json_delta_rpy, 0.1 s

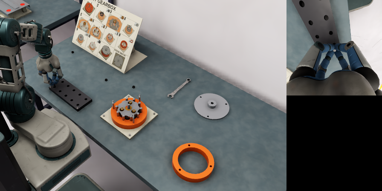R 282 327 920, 0 0 -100, -50 87 0, 7, tips 0 -11 157, 13 0 157, 0 14 157, -13 0 157. Base. Camera -242 -740 1966, 52 46 -72, 67 -74 0

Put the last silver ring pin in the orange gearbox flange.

{"arm": {"position": {"x": 2.1, "y": -6.8, "z": 9.8}, "rotation": {"roll": 0.0, "pitch": -0.1, "yaw": 0.5}, "grip": 0.00}}
